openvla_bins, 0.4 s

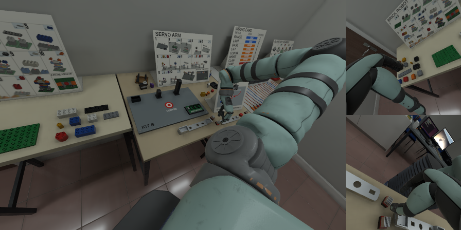R 247 14 591, -19 67 72, 16 74 -65, 17, tips 13 19 104, 13 60 105, 5 37 62. L -471 66 42, -18 63 75, 73 60 -32, 81, tips 13 10 103, 18 -89 104, 3 -90 105. Base. Head -49 41. Camera 1262, 18 -63 -75

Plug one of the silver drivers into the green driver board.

130 131 131 128 126 126 53 128 128 128 128 128 128 128 128 128 128 128 128 128 128 128 255 128 128 128 128 128 128 128 128 128 128 128 128 128 128
